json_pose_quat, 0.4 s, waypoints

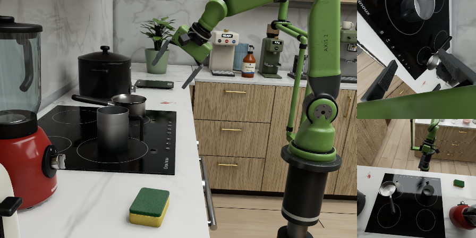R 427 -103 1140, 52 -21 -83, 82 -13 55, 104. Camera 411 912 1311, -1 -95 -30, -100 0 5
{"arm": {"position": [0.427, -0.103, 1.140], "rotation": [0.259, 0.739, 0.606, 0.141], "gripper": 0.104}}

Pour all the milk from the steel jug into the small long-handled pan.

{"arm": {"position": [0.482, -0.065, 1.112], "rotation": [0.238, 0.487, 0.838, 0.052]}}
